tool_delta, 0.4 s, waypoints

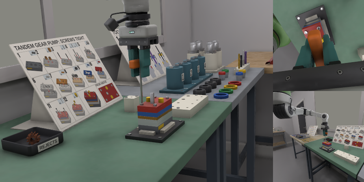R 1 152 930, 0 100 0, -80 0 60, 21. Base. Camera 1169, -1 21 98, 100 6 0

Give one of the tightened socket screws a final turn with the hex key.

R500500504500500542479 B500500500
